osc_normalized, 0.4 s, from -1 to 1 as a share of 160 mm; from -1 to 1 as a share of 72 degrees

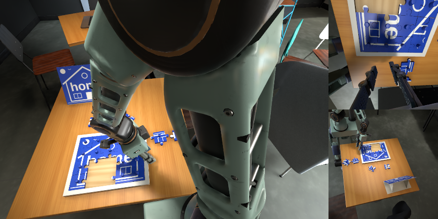R 277 139 87, 9 -28 -96, 96 28 1, 40. Base. Camera -3 123 663, 65 -10 -76, -16 -99 0

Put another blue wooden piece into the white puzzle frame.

[0.422, -0.526, 0.012, 0.138, -0.007, -0.487, 0.42, 0.000, 0.000, 0.000]
